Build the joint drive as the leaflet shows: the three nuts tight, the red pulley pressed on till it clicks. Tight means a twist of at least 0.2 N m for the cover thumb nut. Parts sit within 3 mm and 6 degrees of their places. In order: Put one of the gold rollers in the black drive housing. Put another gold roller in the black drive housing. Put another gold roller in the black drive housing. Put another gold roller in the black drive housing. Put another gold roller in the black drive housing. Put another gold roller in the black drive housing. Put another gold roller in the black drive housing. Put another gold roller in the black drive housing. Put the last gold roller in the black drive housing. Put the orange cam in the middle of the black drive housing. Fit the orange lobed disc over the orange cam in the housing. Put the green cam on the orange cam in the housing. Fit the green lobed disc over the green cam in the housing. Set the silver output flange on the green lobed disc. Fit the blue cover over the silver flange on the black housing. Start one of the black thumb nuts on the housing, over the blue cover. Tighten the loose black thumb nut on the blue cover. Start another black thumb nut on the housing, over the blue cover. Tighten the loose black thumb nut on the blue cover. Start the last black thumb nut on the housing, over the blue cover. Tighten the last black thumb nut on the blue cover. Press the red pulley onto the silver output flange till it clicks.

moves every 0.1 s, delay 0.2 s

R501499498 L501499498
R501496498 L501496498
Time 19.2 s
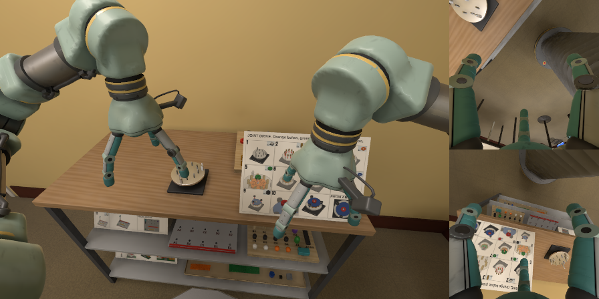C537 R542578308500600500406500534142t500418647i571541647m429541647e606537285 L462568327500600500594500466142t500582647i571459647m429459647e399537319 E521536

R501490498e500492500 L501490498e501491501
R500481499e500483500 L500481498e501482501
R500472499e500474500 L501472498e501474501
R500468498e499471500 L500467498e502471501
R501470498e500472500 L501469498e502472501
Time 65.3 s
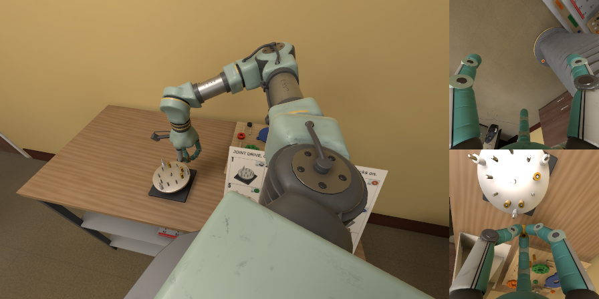C549 R463638360500600500536500593007t500489647i509506646m490506647e526556368 L397562208500600500552500585142t500582647i571459647m429459647e392532144 E442548

R459509496t500507497i492495496m509494495
R475512497
R488513499i492495495
R497508500
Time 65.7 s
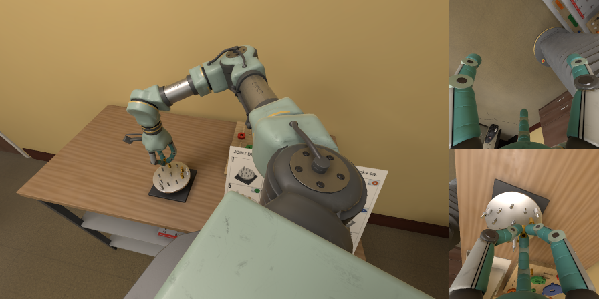C549 R444640358500600500537500593007t500489647i510505647m490505647e510559366 L397562208500600500552500585142t500582647i571459647m429459647e393532144 E442548

hold
hold
R501499499
hold
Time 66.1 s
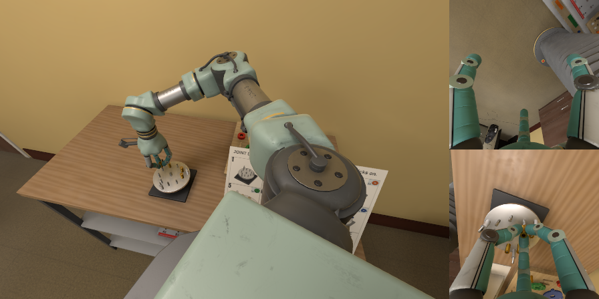C549 R442643358500600500537500593007t500488647i509505646m490505647e508560366 L397562208500600500552500585142t500582647i571459647m429459647e393532144 E442548

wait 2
R501500500
R501502501
R501503501
R501503500
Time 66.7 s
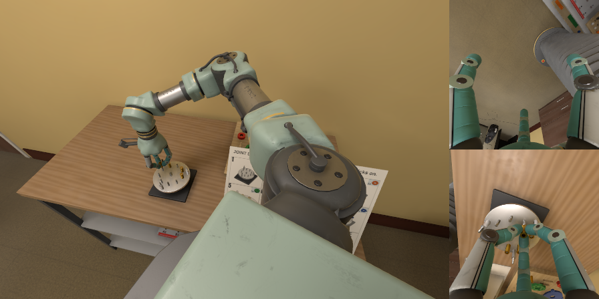C549 R442644358500600500536500593007t500488647i509505646m490505647e508561366 L397562208500600500552500585142t500582647i571459647m429459647e393532144 E442548

R501503499
R501503499
Rt500507496i492497496
hold
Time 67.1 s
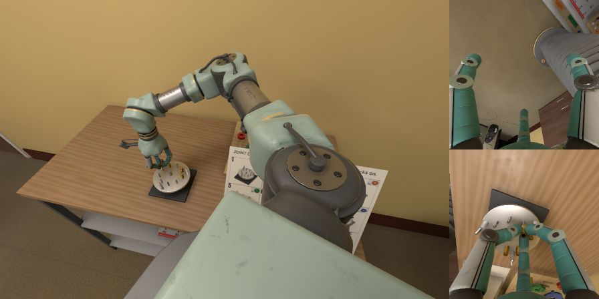C549 R442645359500600500536500593007t500488647i509505646m490505647e508561366 L397562208500600500552500585142t500582647i571459647m429459647e393532144 E442548

hold
hold
hold
hold
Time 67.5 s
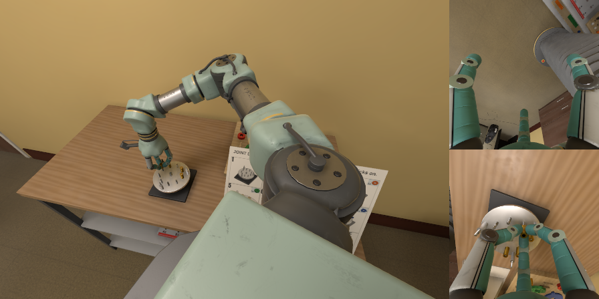C549 R442646359500600500536500593007t500489646i509506646m489505647e508562366 L397562208500600500552500585142t500582647i571459647m429459647e393532144 E442548

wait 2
R502506499
R502513500
R502513500
R501508500i492495495m510494494
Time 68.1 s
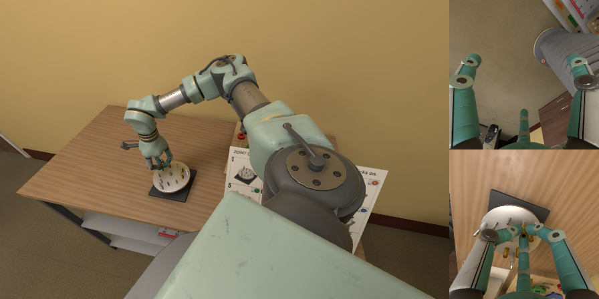C549 R442648359500600500536500593007t500489646i509506646m490505647e508563366 L397562208500600500552500585142t500582647i571459647m429459647e393532144 E442548

Rt500509496i490494495m511494494
Rt500508497i492495496m510494495
Rt500507497i492496496m509495495
hold
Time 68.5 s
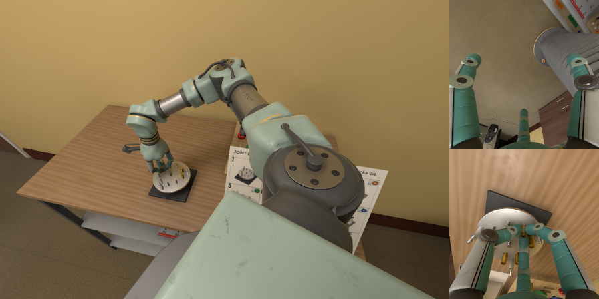C549 R442650359500600500536500593007t500488646i510505647m490505647e507564365 L397562208500600500552500585142t500582647i571459647m429459647e393532144 E442548

hold
Rt500504498i496498498m504497498
Rt500501500i500499500m500499500
Rt500498500i501501500m499501500
Rt500497500i502501500m498501500
Rt500496500i503502500m497502500
Rt500497500i503502500m497502500
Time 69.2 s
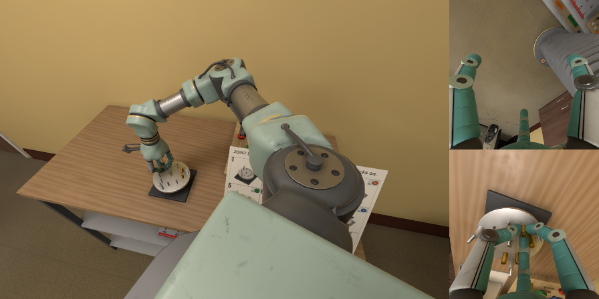C549 R442650359500600500536500593010t500486647i511506647m489506647e507564365 L397562208500600500552500585142t500582647i571459647m429459647e393532144 E442548

hold
hold
hold
hold
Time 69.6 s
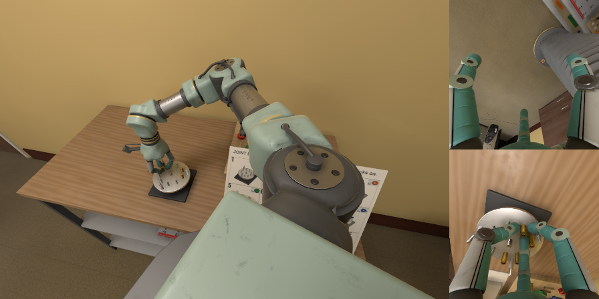C549 R442650359500600500536500593017t500483647i515508647m486508647e507564365 L397562208500600500552500585142t500582647i571459647m429459647e393532144 E442548

R501495499
R501487499
R505478500
R513472500
R527474502
R544481504
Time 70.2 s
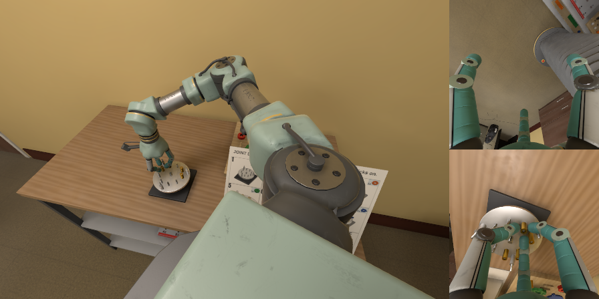C549 R443646359500600500536500593017t500483647i515508647m486508647e510561366 L397562208500600500552500585142t500582647i571459647m429459647e393532144 E442548

R558489506
R566494507
R568497507
R568499507
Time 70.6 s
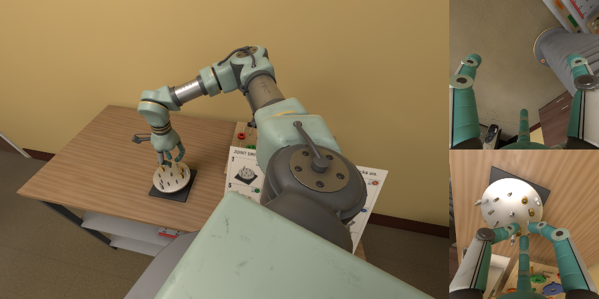C549 R459639361500600500536500593017t500483647i515508647m486508647e529557368 L397562208500600500552500585142t500582647i571459647m429459647e393532144 E442548

R568499506500500499500
R567499506
R566501506
R565506506
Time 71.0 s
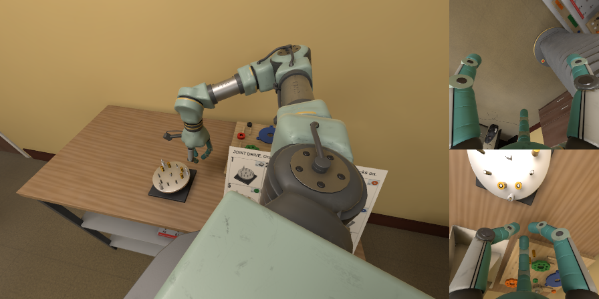C549 R484639364500600500536500593017t500483647i515508647m486508647e554556364 L397562208500600500552500585142t500582647i571459647m429459647e392532144 E442548

R557514505
R544523504
R527527502
R513526501
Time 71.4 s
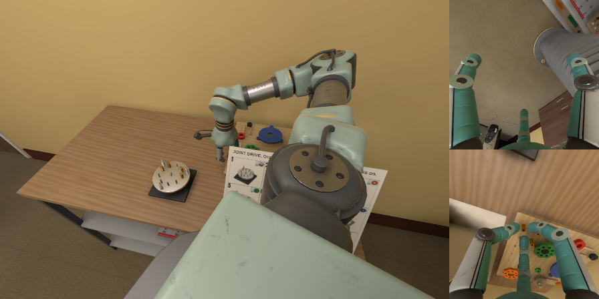C549 R506643366500600500536500593017t500483647i515508647m486508647e572556357 L397562208500600500552500585142t500582647i571459647m429459647e392532144 E442548

R505523500
R501520499
R501517499
R501513499
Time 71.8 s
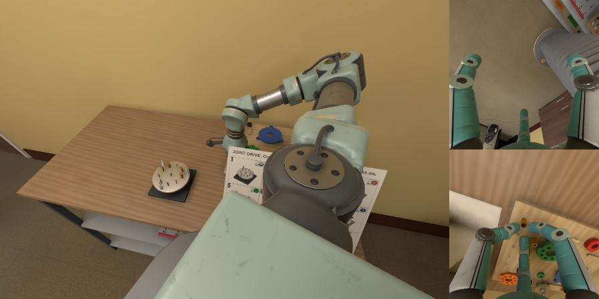C549 R512653367500600500536500593017t500483647i515508647m486508647e571557358 L397562208500600500552500585142t500582647i571459647m429459647e392532144 E442548

R501508499
hold
hold
hold
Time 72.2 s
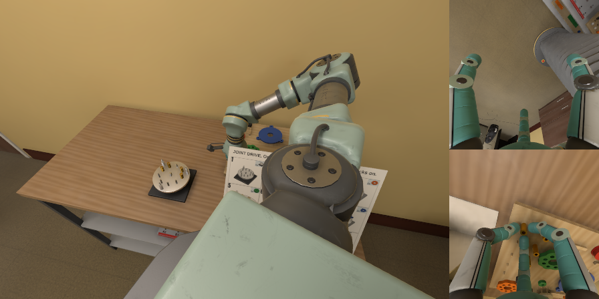C549 R512658367500600500536500593017t500483647i515508647m486508647e569558359 L397562208500600500552500585142t500582647i571459647m429459647e392532144 E442548

hold
hold
R500499498
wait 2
R500498499
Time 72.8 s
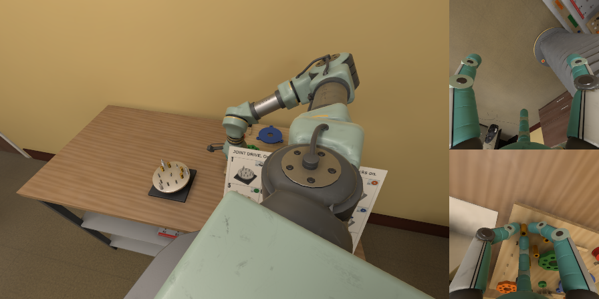C549 R512658367500600500536500593017t500483647i515508647m486508647e569558359 L397562208500600500552500585142t500582647i571459647m429459647e392532144 E442548

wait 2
Rt500506500i494497500m505497500
hold
Rt500506499i494497499m505497499
Rt500502499i498499499
Rt500505498i494497497m506497497
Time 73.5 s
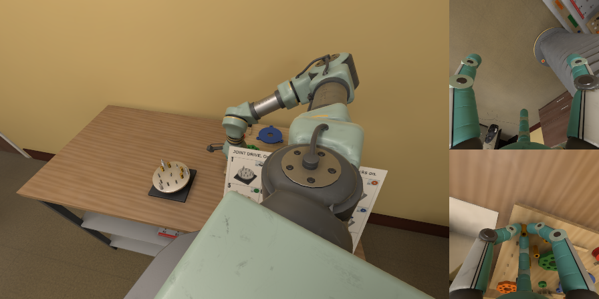C549 R512658367500600500536500593009t500487647i511506648m489506647e569558359 L397562208500600500552500585142t500582647i571459647m429459647e392532144 E442548

Rt500508496i489494494m511494494
Rt500511494i486492491m514492491
Rt500510495m513492492
R501495499i487493492
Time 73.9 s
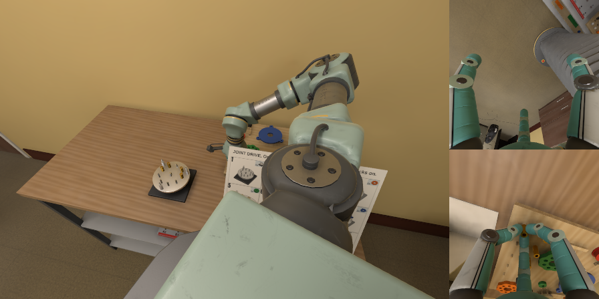C549 R512658367500600500536500593007t500489647i510505647m490506647e569558359 L397562208500600500552500585142t500582647i571459647m429459647e392532144 E442548

R501489499i487494493
R499478499
R497468498
R488460495
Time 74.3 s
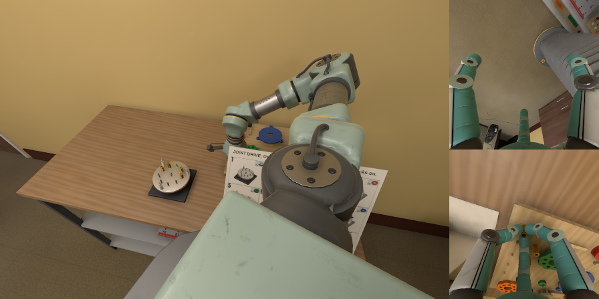C549 R512656367500600500536500593006t500489646i509505646m490506647e571558358 L397562208500600500552500585142t500582647i571459647m429459647e392532144 E442548

R476457491
R459462485
R443475480e451498523
R432487477e434498527
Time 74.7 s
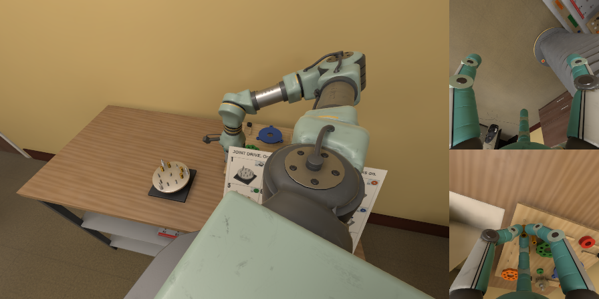C549 R505642365500600500536500593006t500489646i509505647m490506647e569556359 L397562208500600500552500585142t500582647i571459647m429459647e392532144 E442548

R428495477e424497525
R428498476e421502518
R429498475e422503512
R432498475
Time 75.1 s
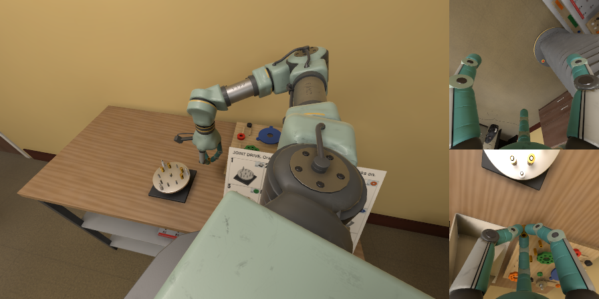C549 R481638357500600500536500593006t500489646i509505647m490506647e543556367 L397563208500600500552500585142t500582647i571459647m429459647e392533144 E442548

R435500477
R443503480i487495493
R453506484
R467511489
